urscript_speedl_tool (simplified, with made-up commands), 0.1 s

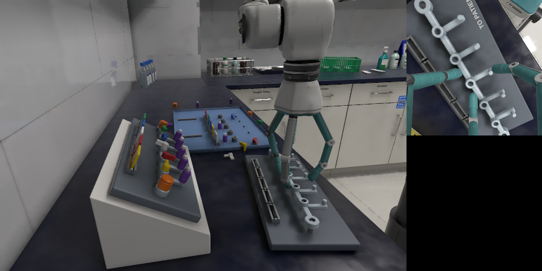R 178 280 446, 4 100 1, 49 -1 -87, 52, tips 0 -29 198, 36 19 200, -24 12 198. Base. Camera 326, -1 38 92, 100 2 0

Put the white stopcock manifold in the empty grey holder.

speedl(in_tool([-0.001, 0.003, 0.002, 0.00, 0.00, 0.00]), a=5)
rq_move(202)
set_thumb([0.000, 0.018, -0.006])
set_index([-0.021, -0.011, -0.001])
set_middle([0.022, -0.010, -0.006])
set_base([0.000, 0.000, 0.00])
